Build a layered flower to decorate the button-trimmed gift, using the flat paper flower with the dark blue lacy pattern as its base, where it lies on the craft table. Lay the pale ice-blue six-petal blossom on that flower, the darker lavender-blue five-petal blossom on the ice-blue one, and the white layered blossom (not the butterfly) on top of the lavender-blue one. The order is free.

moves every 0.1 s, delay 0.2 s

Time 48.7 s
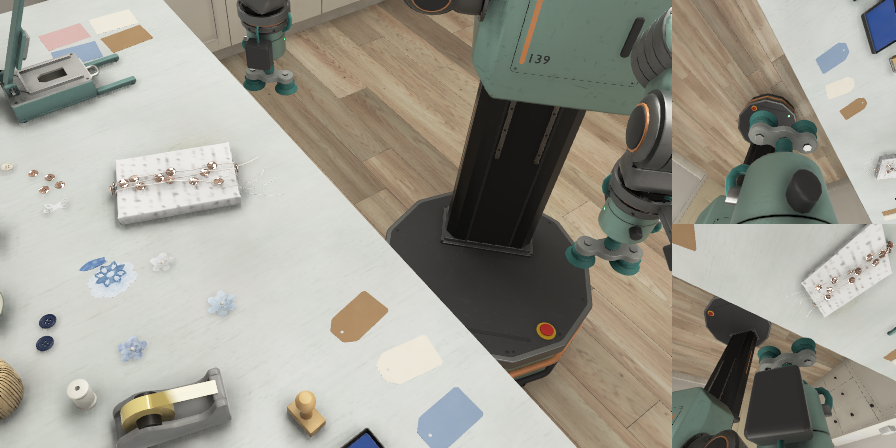C550 R479638432501600500402501518040e533534458 L577636352500600500402500518040e633559400

hold
R499504495e498503491
R496510486e495507478
R493517476500500499500e492514463
R492524468e486519459
R491528463499500499500e479520465
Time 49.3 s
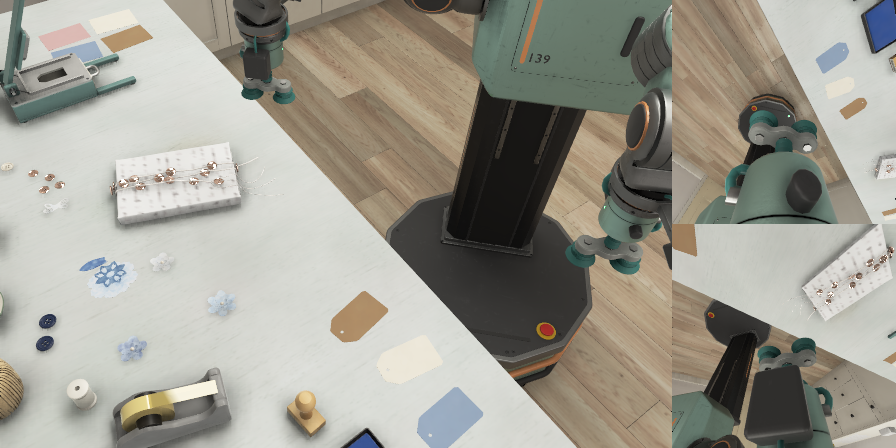C550 R477642426501600500402501518040e531537449 L577636353500600500402500518040e633559400

R492530462499500498500
R492530462
R490528461499500499500
R491527460499500499500e473523480
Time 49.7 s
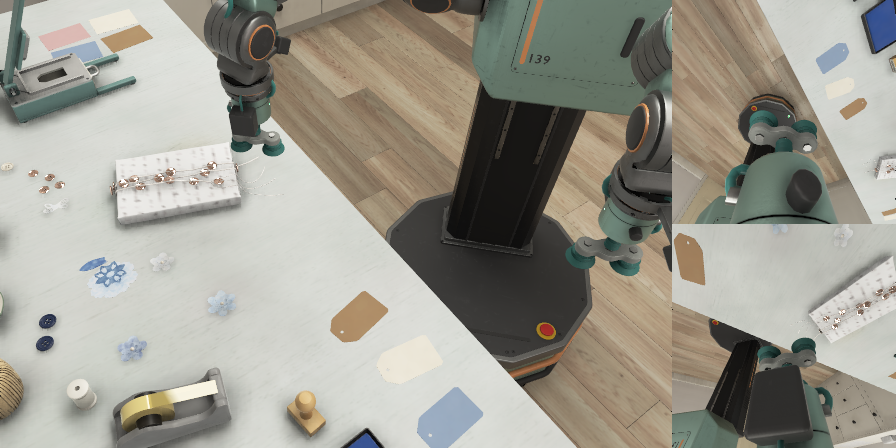C550 R473655410503600500402503518040e521546434 L577636352500600500402500518040e633559400

R493529459498500498500
R493529460
R491528463499500499500
R491524466
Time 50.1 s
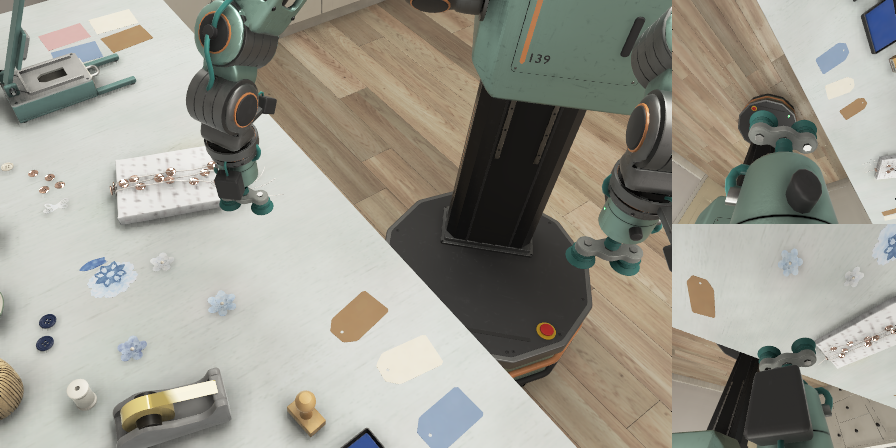C550 R470668393506600499402506518040e510558425 L577636352500600500402500518040e633559400

R491520470
R493515477499500500500
R496509484
R499505491
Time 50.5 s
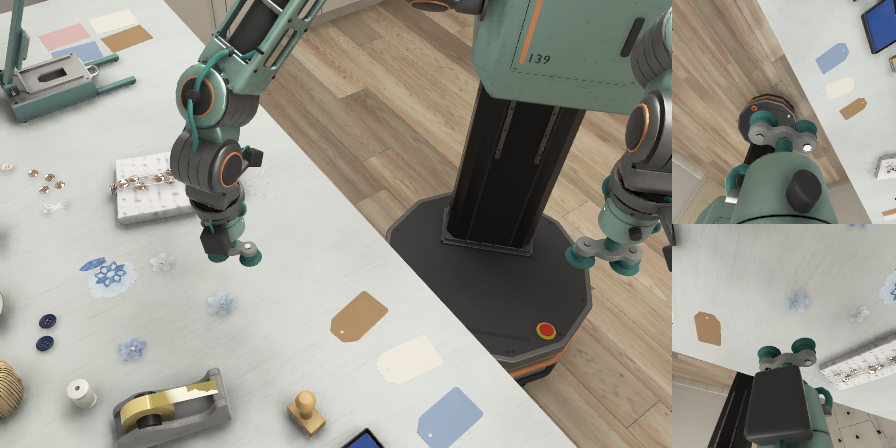C550 R466676381507600499402507518040e505567419 L577636352500600500402500518040e633559400

R500502497499500500500
hold
hold
hold
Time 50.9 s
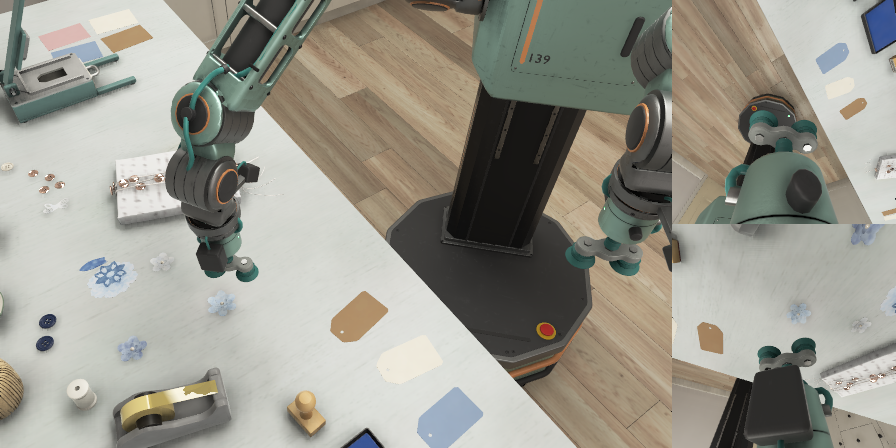C550 R466678377507600498402507518040e503571417 L577636352500600500402500518040e633559400

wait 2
R500510499
R500523498
R501533497
R502538497
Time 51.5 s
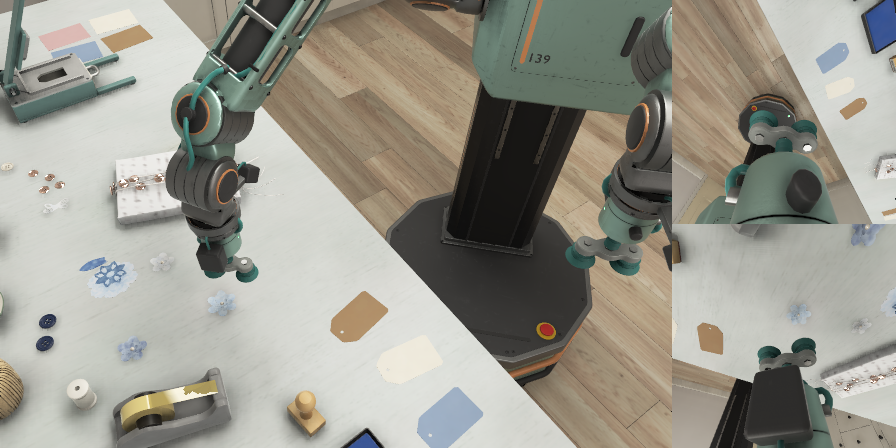C550 R466681377507600498402507518040e502574415 L578636353500600500402500518040e633559400

R502534499
R500527501
R499518501
R499511500
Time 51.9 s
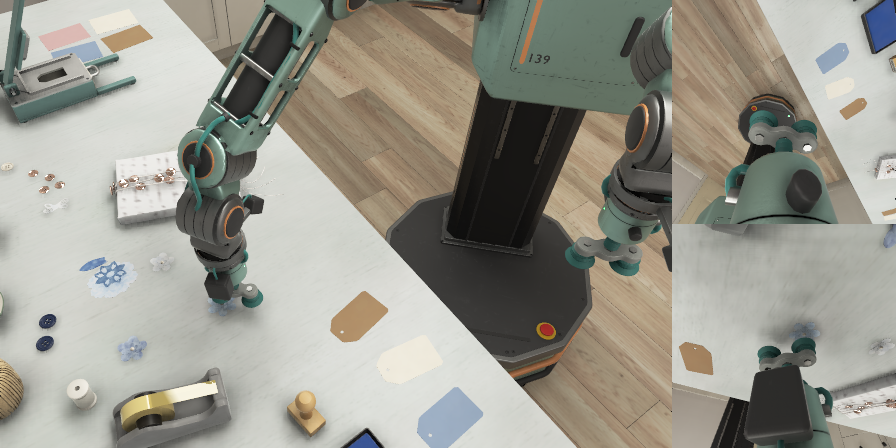C550 R466696376507600498402507518040e499584411 L577636352500600500402500518040e633559400

R499505500
hold
R500501500
R500500500500500500460
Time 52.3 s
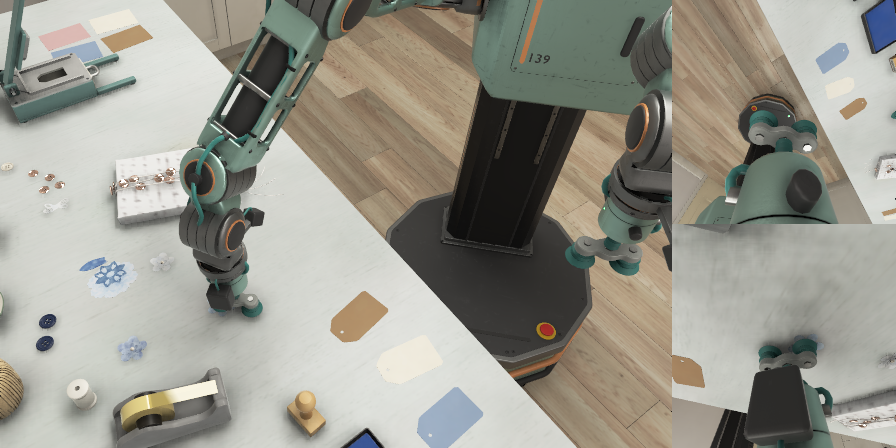C550 R466701376507600498402507518040e499587410 L577636352500600500402500518040e633559400

hold
R500500501
hold
R500500500
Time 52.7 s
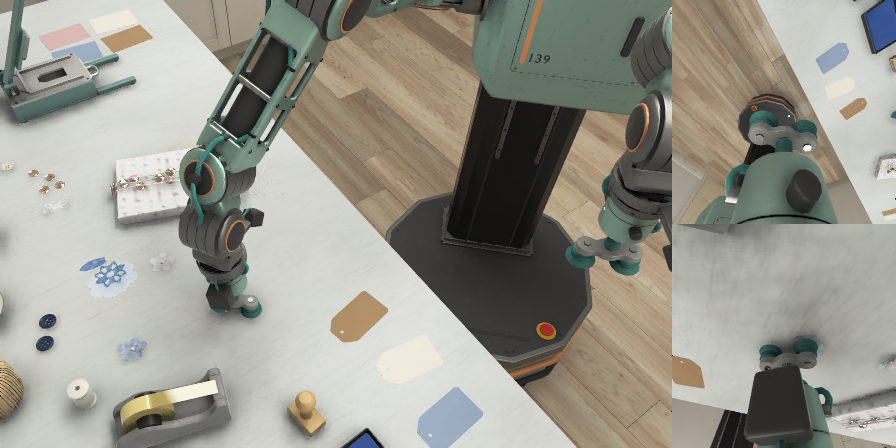C550 R466701376507600498402507518000e498587410 L577636352500600500402500518040e633559400

hold
hold
hold
R500493501
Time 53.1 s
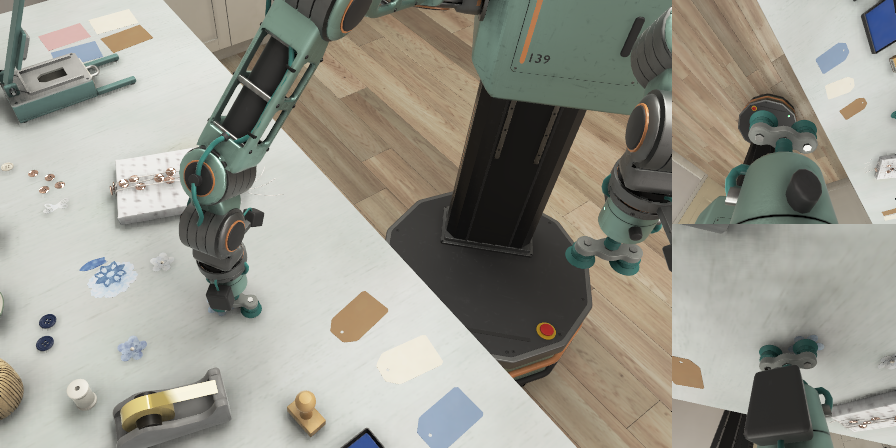C550 R466701376507600498402507518000e499587410 L577636352500600500402500518040e633559400

R499485501
R498474501500501499500
R495466501
R485462503500501500500
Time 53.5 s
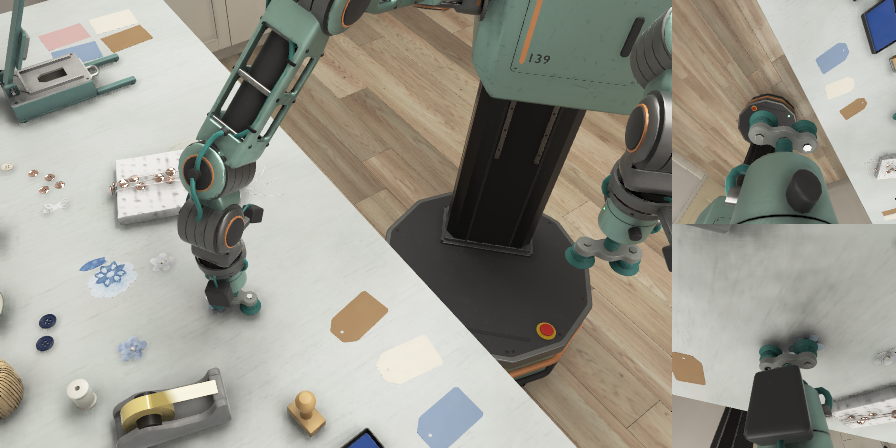C550 R465698377507600498402507518000e499585411 L577636352500600500402500518040e633559400

R475463506500502500500
R465473510500503499500
R457485513
R452493513500502500500
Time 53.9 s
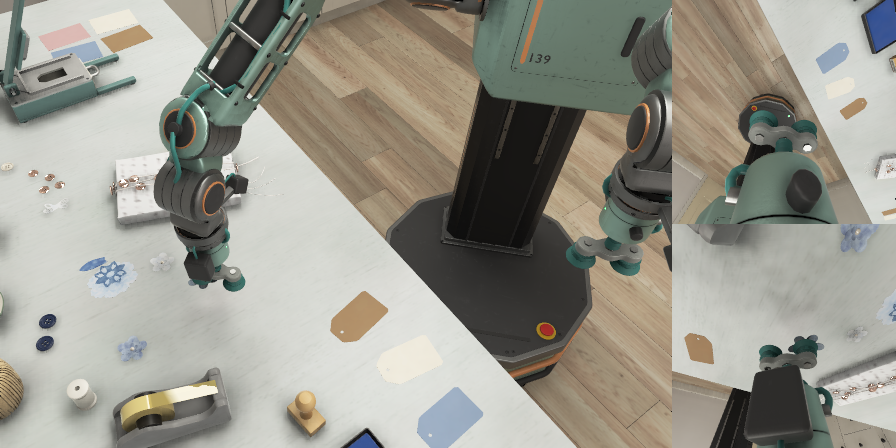C550 R459682378507600498402507520000e498575417 L578636352500600500402500518040e633559400

R450496512500503500500
R453499512500503500500
R457501512500502500500
R463500512
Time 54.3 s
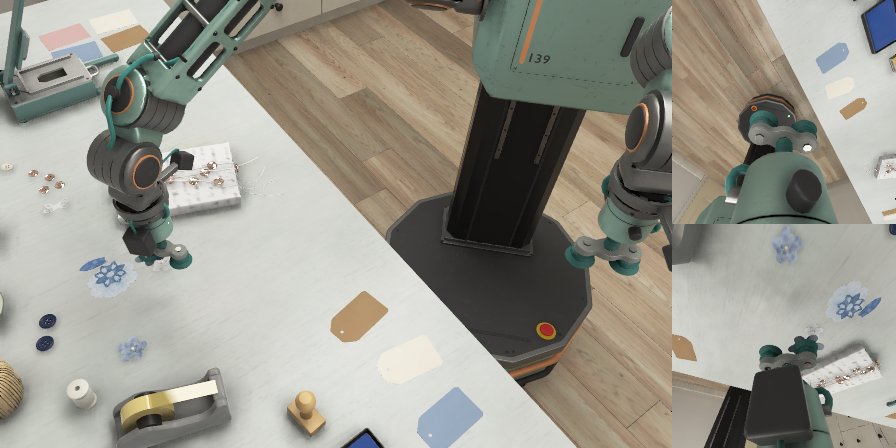C550 R436678384508600498403508524000e483581425 L577636352500600500402500518040e633559400

R470500510500501501500
R480499507
R488498505500501500500
R494498502
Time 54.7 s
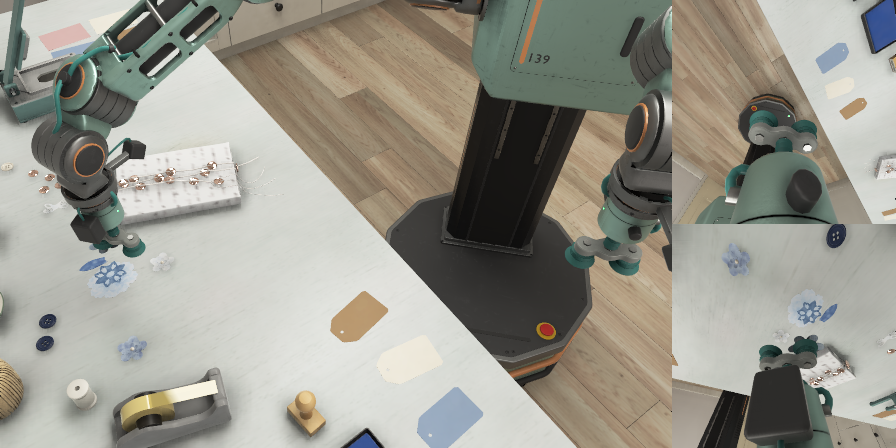C550 R421678389507600498404507526000e476588430 L577636352500600500402500518040e633559400

R498500500
hold
hold
hold
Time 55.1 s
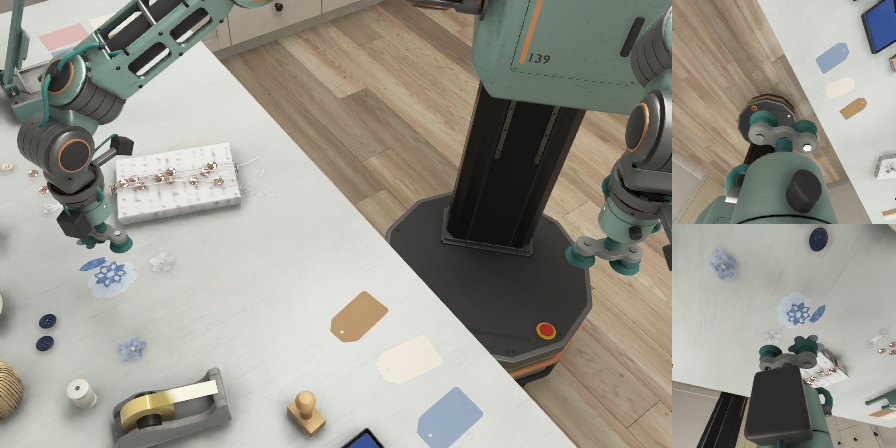C550 R419677389507600498404507527000e474589431 L577636352500600500402500518040e633559400

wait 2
R501510500
R501523500
R500534499
R500539499
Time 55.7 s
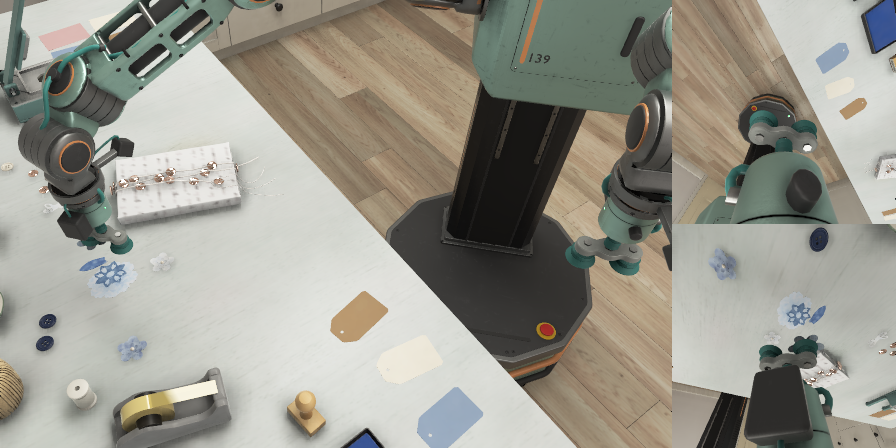C550 R419681389507600498404507527000e474592430 L577636352500600500402500518040e633559400

R500536500
R500529500499500500500
R500519501
R499510501
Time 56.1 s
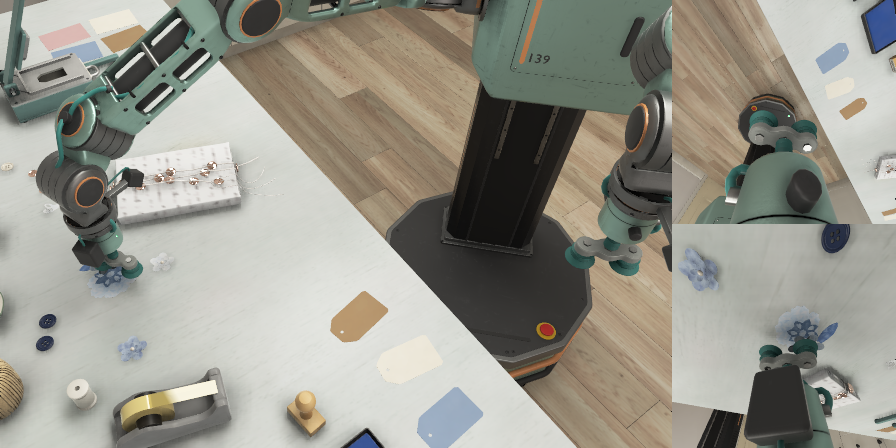C550 R419696389507600498404507527000e472603428 L577636352500600500402500518040e633559400

R500504500
R500501501500500500530
hold
R500500500
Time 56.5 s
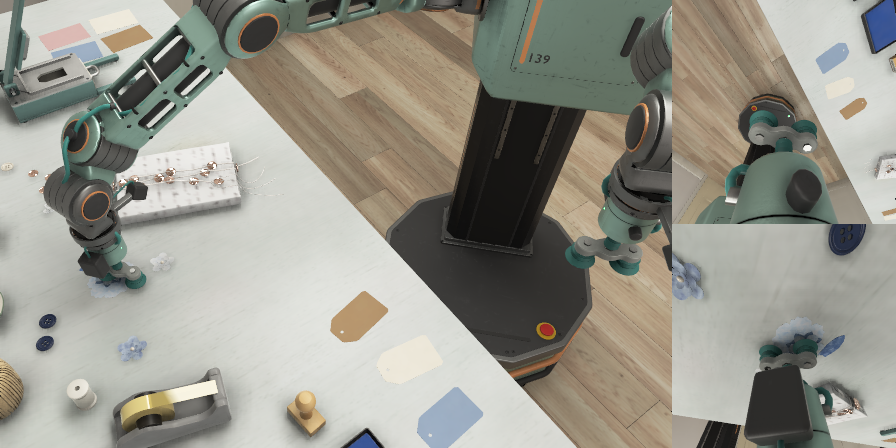C550 R419700389507600498404507527000e471606428 L577636352500600500402500518040e633559400

hold
hold
hold
R500493500
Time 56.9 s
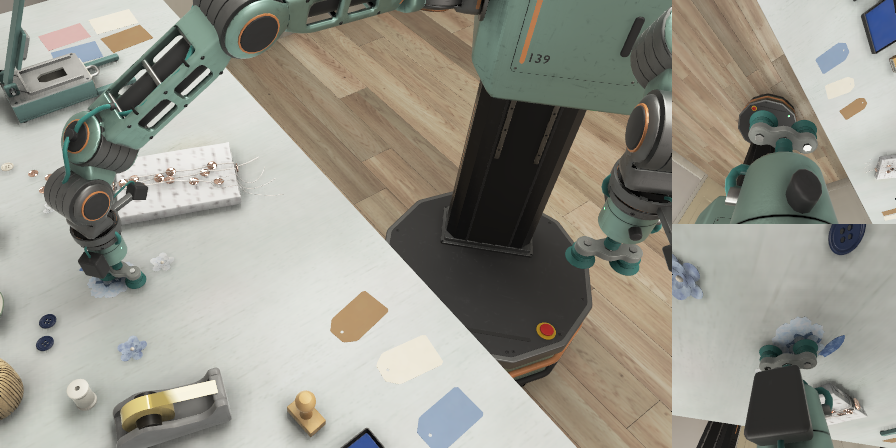C550 R418700389507600498404507527040e471606428 L577636352500600500402500518040e633559400

R500485499
R502475498
R503466495
R506463485
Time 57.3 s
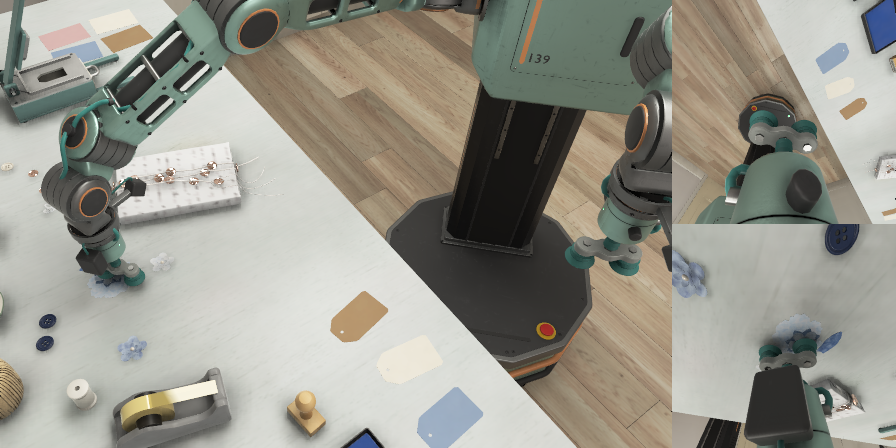C550 R418696389507600498404508527040e472601428 L577636352500600500402500518040e633559400

R511465474
R516475465
R519485460
R520493460
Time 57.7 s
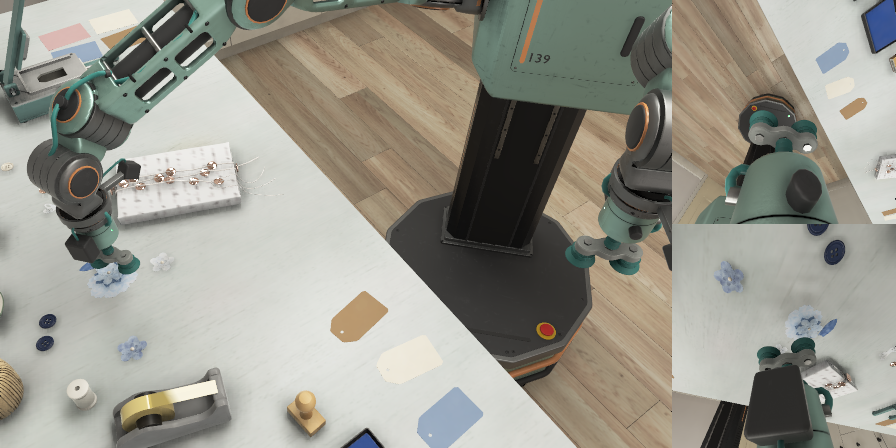C550 R422681381507600497404507527040e476594426 L577636352500600500402500518040e633559400

R520496462
R518497468
R514497474
R510498482
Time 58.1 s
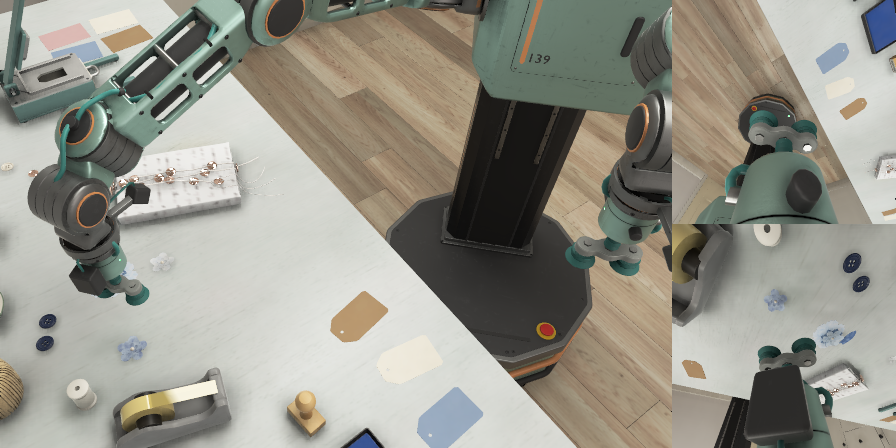C550 R431678364507600498404507527040e480599420 L577636352500600500402500518040e633559400

R507498488
R503499494
hold
hold
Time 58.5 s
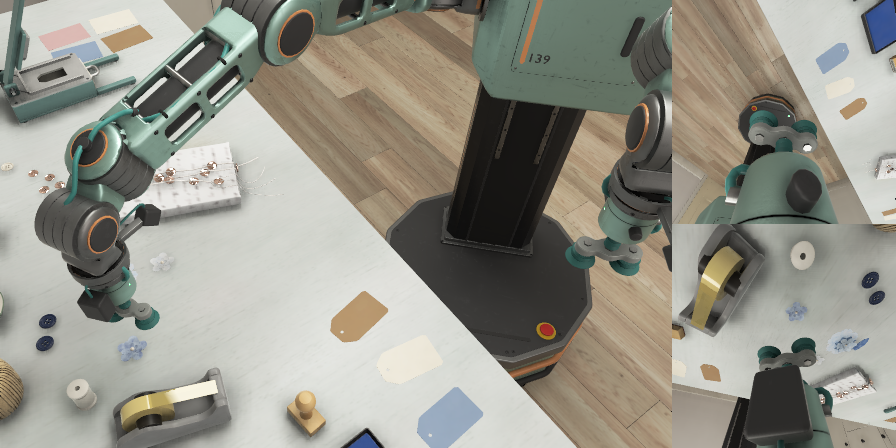C550 R435677357507600498404507527040e482602417 L577636352500600500402500518040e633559400

hold
hold
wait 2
R501511499
R501524498
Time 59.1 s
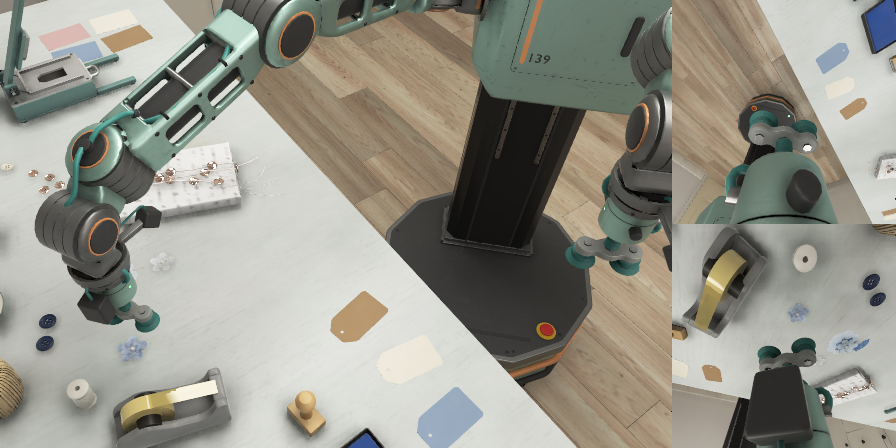C550 R435677357507600498404507527040e482602417 L577636352500600500402500518040e633559400

R500535498
R499540499
R499537501
R499530502
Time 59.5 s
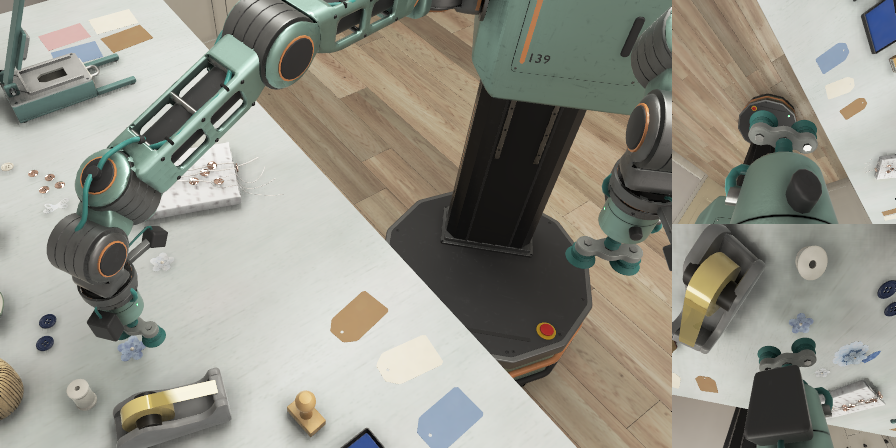C550 R435691356507600498404508527040e481613416 L577636352500600500402500518040e633559400

R500520501
R500511500
R500505499
R500503500
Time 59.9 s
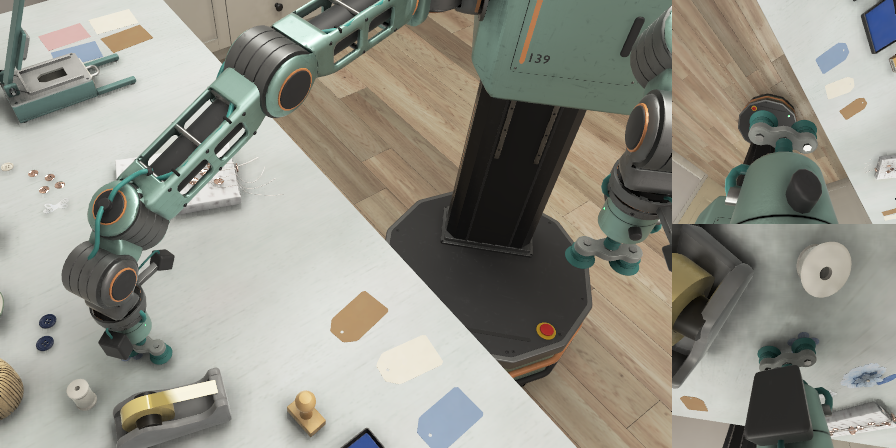C550 R435701356507600498404508527040e481621416 L577636352500600500402500518040e633559400

hold
hold
R500500500
R500500500500500500460
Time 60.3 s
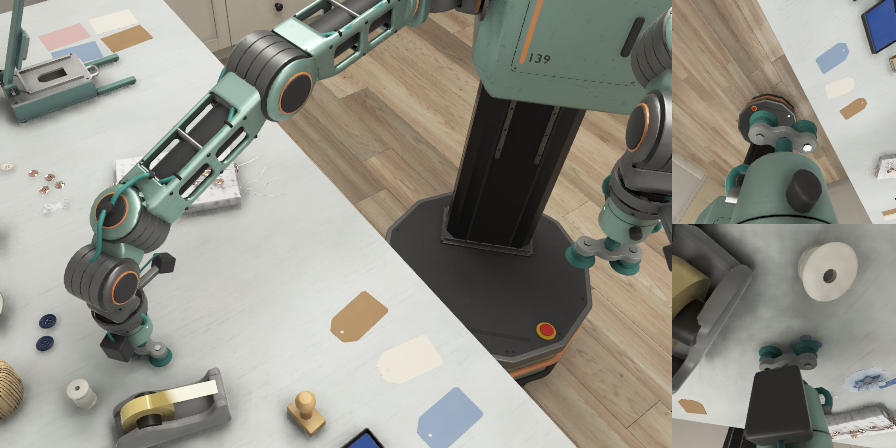C550 R435701356507600498404507527040e481622416 L577636352500600500402500518040e633559400

hold
hold
hold
hold
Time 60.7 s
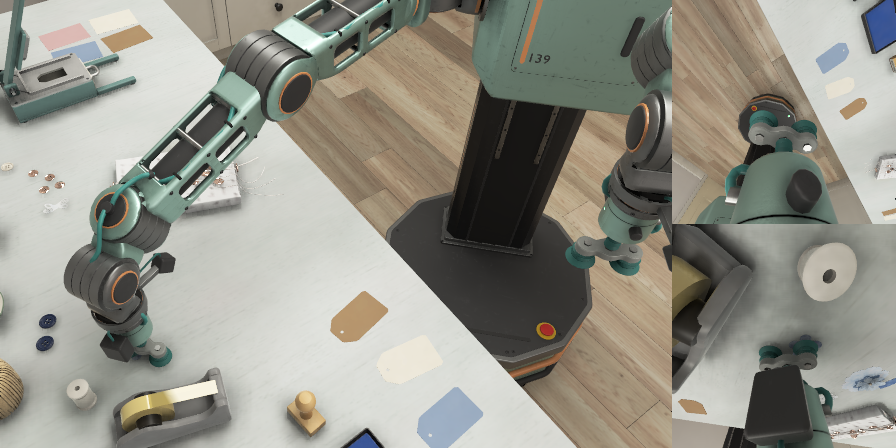C550 R435701356507600498404507527000e481622416 L577636352500600500402500518040e633559400

hold
hold
hold
R500493500
R500485501
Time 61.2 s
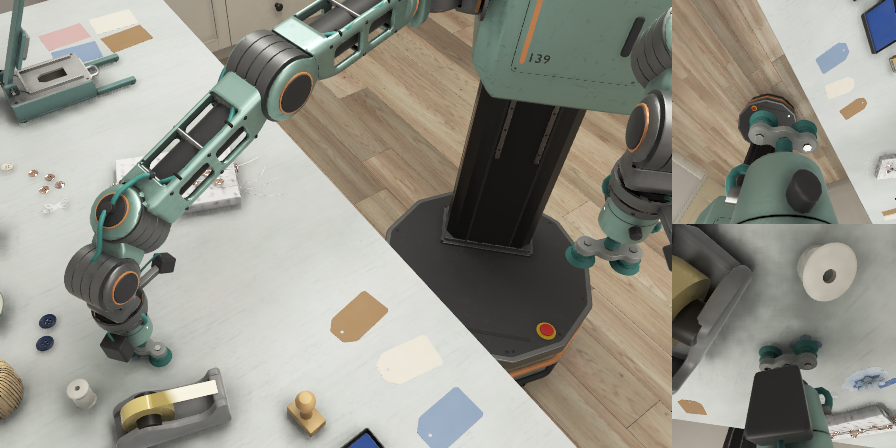C550 R435701356507600498404507527000e481622416 L577636352500600500402500518040e633559400

R500474502
R499465505500500499500
R494460512
R488461522
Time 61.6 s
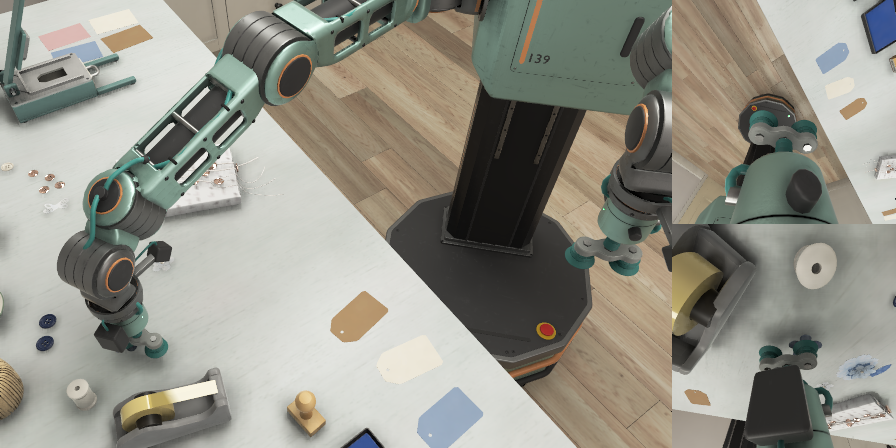C550 R434691357507600497404507527000e481611417 L577636352500600500402500518040e633559400

R484471534
R482483543
R482492544
R482497541
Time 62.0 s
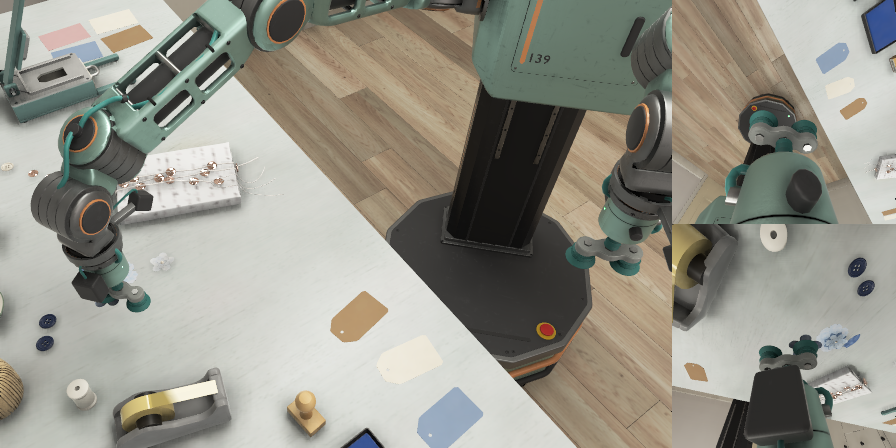C550 R428678371507600497404508527000e478595423 L577636352500600500402500518040e633559400

R485498535
R488498528
R491499519
R494500513
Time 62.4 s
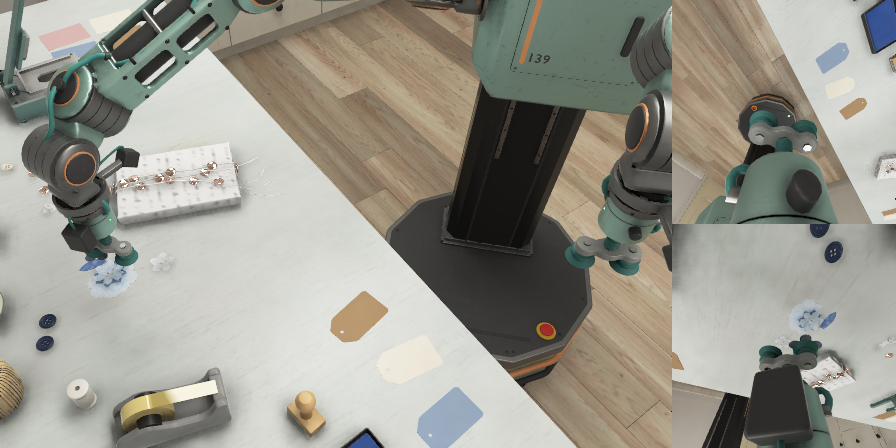C550 R421677386507600497404508527000e475589430 L577636352500600500402500518040e633559400

R497499506
hold
hold
R500500500
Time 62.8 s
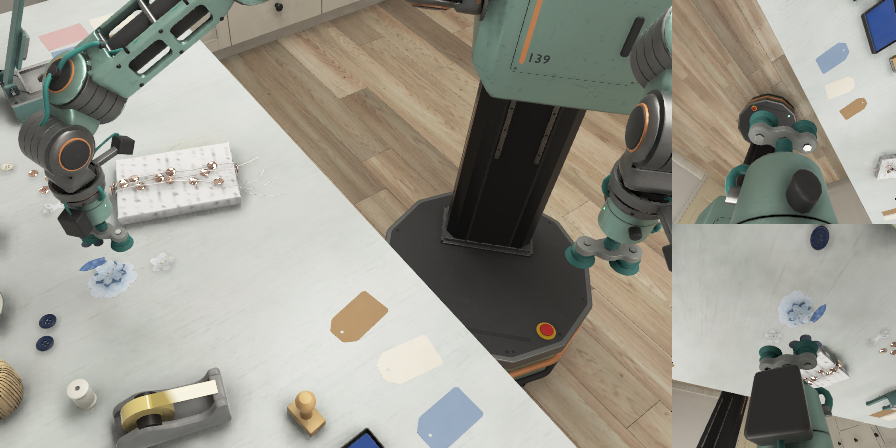C550 R419677390507600498404508527000e475588431 L577636352500600500402500518040e633559400

hold
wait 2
R500510500
R499522500
R499533500
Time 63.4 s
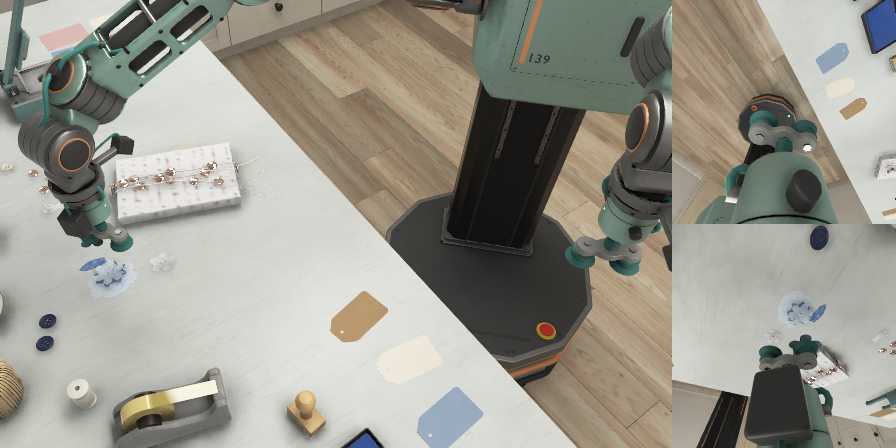C550 R419679390507600498404508527000e474590431 L577636352500600500402500518040e633559400

R500538501
R501534500
R500527499
R500518499
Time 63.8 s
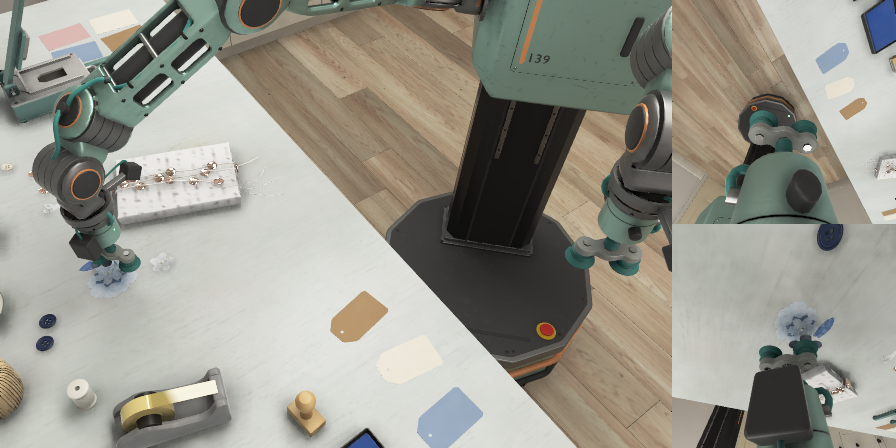C550 R419694390508600498404508527000e472600429 L577636352500600500402500518040e633559400

R500510499
R500505500
R500502501500500500530
hold
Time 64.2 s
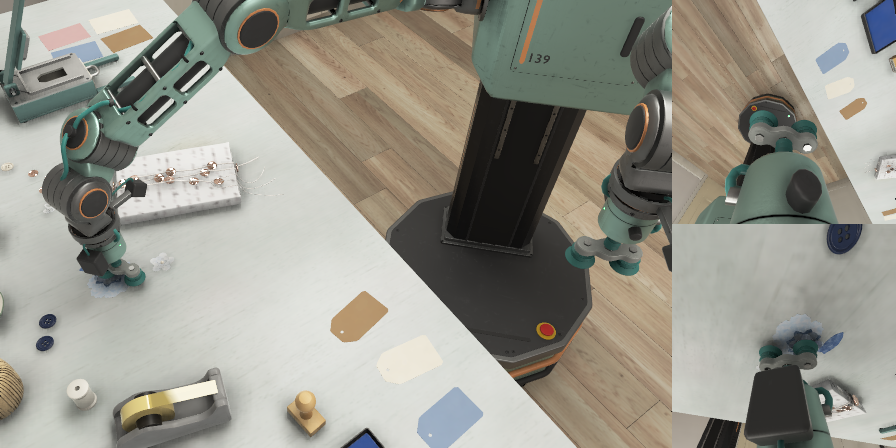C550 R418699389507600498404508527000e471605428 L577636352500600500402500518040e633559400

hold
hold
hold
hold
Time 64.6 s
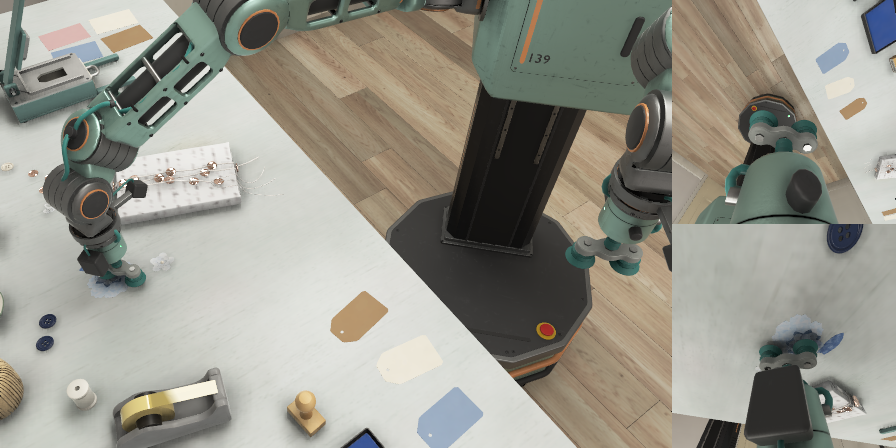C550 R419700389507600498404508527040e471605428 L577636352500600500402500518040e633559400

hold
hold
R501492500
R501482500
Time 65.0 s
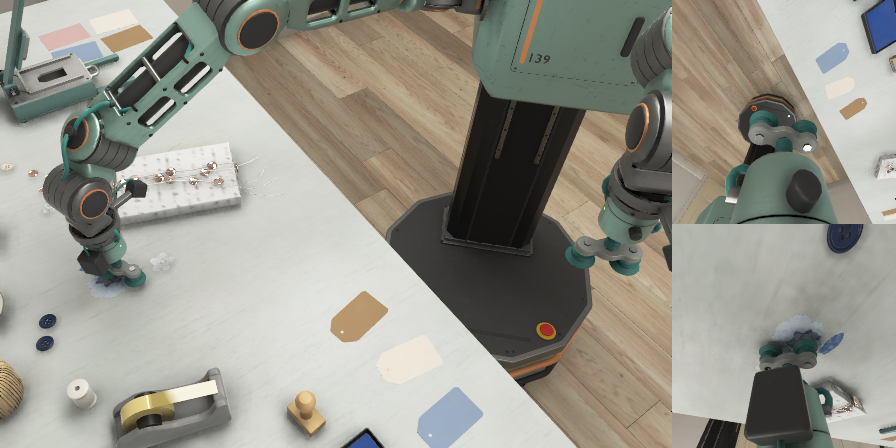C550 R419699389507600498404508527040e471605429 L577636352500600500402500518040e633559400

R503470500
R508463502
R520461504
R531465507e526454496
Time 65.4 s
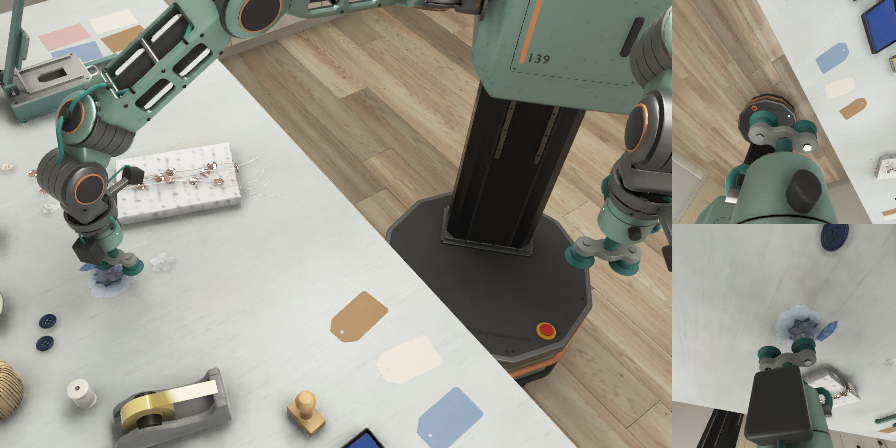C550 R420688390507600497404508527040e473594429 L577636352500600500402500518040e633559400

R534476509
R532489510
R524497508
R516500506
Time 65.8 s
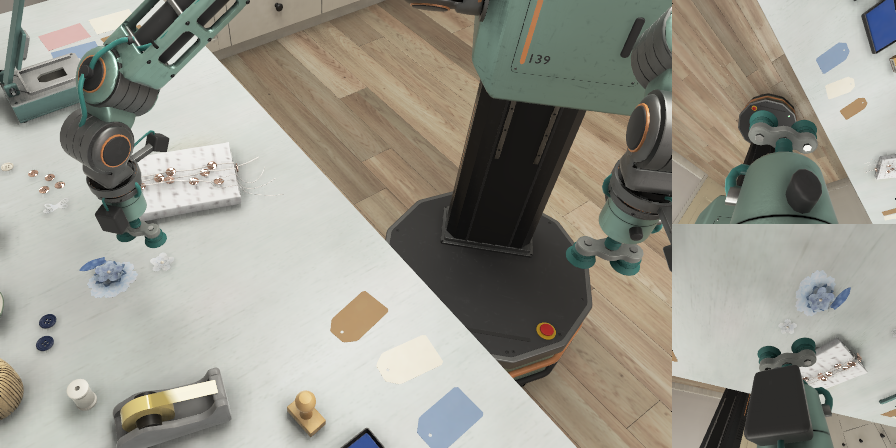C550 R432678393507600497404507527040e482580428 L578636352500600500402500518040e633560400

R508500503
R503500501
hold
hold
